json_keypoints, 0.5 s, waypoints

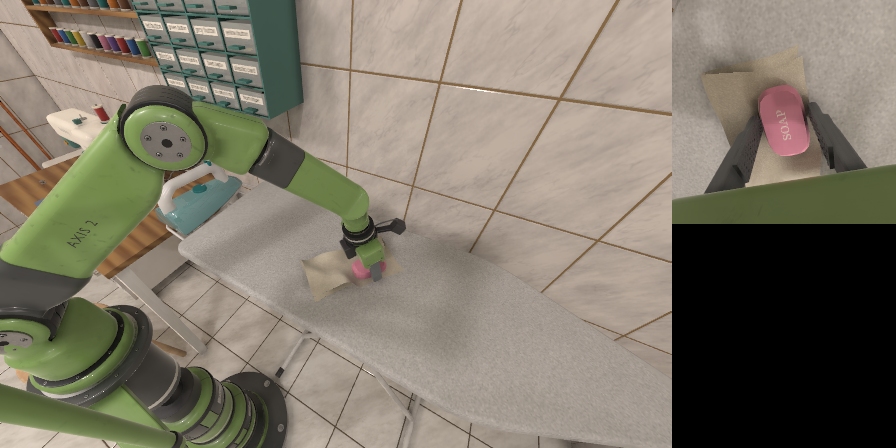R 430 -333 892, 21 -17 -96, -62 -78 0, 60. Camera 71 -440 1390, 63 35 -70, 49 -87 0
{"arm": {"points": [404.9, -313.0, 1007.0, 455.2, -302.2, 891.5, 405.5, -364.7, 891.6]}}

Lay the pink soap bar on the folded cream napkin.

{"arm": {"points": [380.6, -300.4, 1055.1, 431.3, -278.2, 937.9, 370.3, -354.9, 938.0]}}
